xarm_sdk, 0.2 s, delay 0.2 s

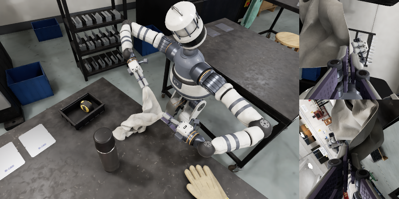R 319 -5 1001, 8 96 -27, -49 -19 -85, 2. L 340 232 995, 16 -98 -10, 20 -6 98, 2. Camera 704 621 1683, -38 -56 -74, -85 53 4
right.set_servo_cartesian([318.9, -4.8, 1001.1, -107.5, 27.2, -13.2])
right.set_gripper_position(13)
left.set_servo_cartesian([340.1, 231.6, 995.5, 95.6, 10.7, 10.3])
left.set_gripper_position(13)

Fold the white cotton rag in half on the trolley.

right.set_servo_cartesian([318.9, -12.1, 1019.3, -109.5, 30.0, -14.4])
right.set_gripper_position(1)
left.set_servo_cartesian([327.8, 235.9, 1015.8, 88.8, 27.6, 14.1])
left.set_gripper_position(0)
